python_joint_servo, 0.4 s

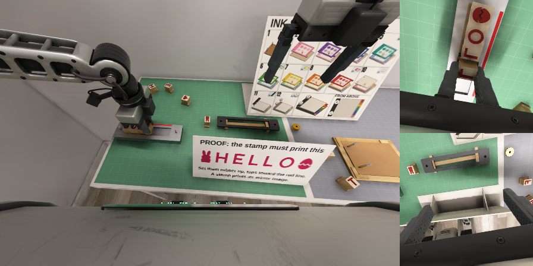R joints 90 51 -61 119 -74 115 -108, 349 -202 245, 0 0 -100, 0 -100 0, 110. L joints 101 48 -114 124 -92 73 -20, 352 171 55, 0 0 -100, 100 -8 0, 25. Torso joints 420. Base. Head 0 59. Camera 108 0 417, 52 0 -86, 0 -100 0
right.servo_j([1.579, 0.886, -1.061, 2.081, -1.296, 2.012, -1.883])
right.gripper.move(0.110)
left.servo_j([1.768, 0.833, -1.985, 2.160, -1.607, 1.280, -0.347])
left.gripper.move(0.025)
torso.move(0.420)
base.move(0.000, 0.000, 0.000)
head.move(0.001, 1.029)

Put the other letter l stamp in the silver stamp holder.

left.servo_j([1.763, 0.835, -1.988, 2.159, -1.614, 1.277, -0.347])
left.gripper.move(0.020)
